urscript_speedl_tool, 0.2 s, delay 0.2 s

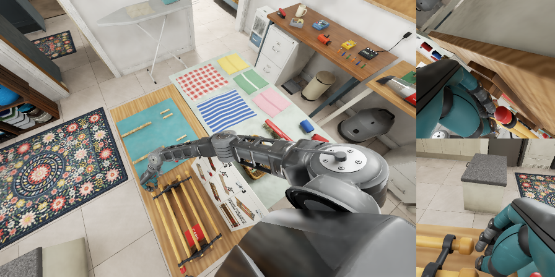R -303 817 75, 18 88 -44, -95 4 -32, 5, tips 15 37 124, 23 57 125, 6 57 125, -10 40 66. L -97 805 -309, -50 -2 86, -78 -42 -47, 7, tips 15 -36 124, 23 -58 126, 6 -57 125, -10 -40 66. Base. Camera 1734, 0 91 42, 100 0 0

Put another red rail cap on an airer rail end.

speedl(in_tool([-0.021, 0.007, -0.023, 0.00, 0.00, 0.00]), a=5) # right
rq_move(241) # right
set_thumb([0.000, 0.000, 0.000]) # right
set_index([0.000, 0.000, 0.000]) # right
set_middle([0.000, 0.000, 0.000]) # right
set_ring([0.000, 0.000, 0.000]) # right
speedl(in_tool([-0.186, -0.155, 0.019, 0.00, 0.00, 0.00]), a=5) # left
rq_move(144) # left
set_thumb([0.000, 0.000, 0.000]) # left
set_index([0.000, 0.000, 0.000]) # left
set_middle([0.000, -0.007, 0.000]) # left
set_ring([0.000, 0.000, 0.000]) # left
set_base([0.000, 0.000, 0.00])
